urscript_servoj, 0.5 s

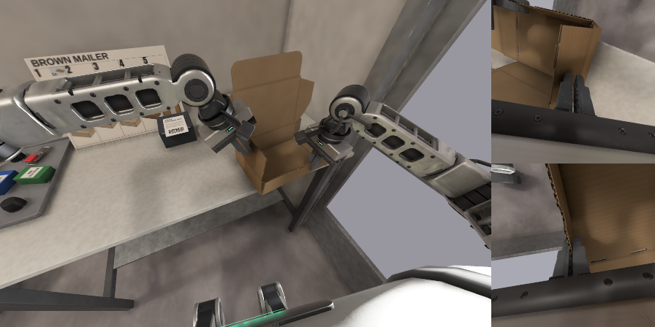R joints 35 55 -32 116 -115 104 -65, 401 -285 900, 9 3 -100, 95 29 9, 3. L joints 89 17 -87 99 86 -67 99, 423 -81 984, 12 -43 -90, -24 86 -44, 4. Torso joints 405. Base. Head -12 48. Camera 117 -17 1276, 66 -14 -74, -21 -98 0
servoj([0.6127, 0.9682, -0.5611, 2.0316, -2.0003, 1.8122, -1.1380]) # right
rq_move(249) # right
servoj([1.5586, 0.2970, -1.5133, 1.7335, 1.5023, -1.1728, 1.7192]) # left
rq_move(245) # left
set_torso([0.405])
set_base([0.000, 0.000, 0.0000])
set_head([-0.2099, 0.8365])

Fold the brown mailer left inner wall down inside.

servoj([0.7200, 0.9781, -0.6837, 1.9802, -1.9484, 1.8162, -1.1212]) # right
rq_move(254) # right
servoj([1.5780, 0.1545, -1.5320, 1.5500, 1.5535, -1.2521, 1.6340]) # left
rq_move(220) # left
set_base([0.000, 0.000, 0.0002])
